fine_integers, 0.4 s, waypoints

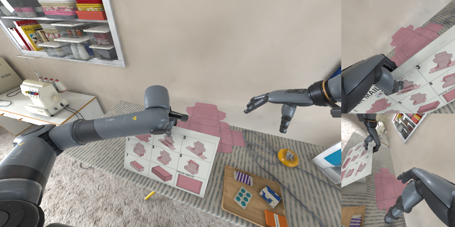R 489 -265 1267, 4 2 -100, 70 71 5, 96, tips 17 -13 122, 29 106 123, 6 107 125, -18 107 121. L 477 69 1146, -21 3 -98, -96 17 21, 12, tips 17 -34 122, 25 -63 124, 6 -63 124, -14 -62 121. Base. Head 9 42. Camera 133 12 1575, 73 11 -67, 15 -99 0
48927,-26540,126736,11797,28765,589,9600,1691,-1277,12192,2906,10602,12347,560,10708,12459,-1798,10691,12104,47655,6914,114613,19249,-22950,-2392,1219,1743,-3422,12215,2493,-6251,12389,560,-6331,12377,-1389,-6171,12120,0,0,0,1531,7406

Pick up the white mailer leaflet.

48905,-26509,126757,11796,28761,586,9600,1682,-1267,12195,2905,10593,12351,560,10697,12462,-1797,10676,12109,47678,6924,114600,19253,-22948,-2388,309,1674,-3751,12338,2473,-5647,12432,560,-5615,12439,-1367,-6038,12062,0,0,0,1531,7406
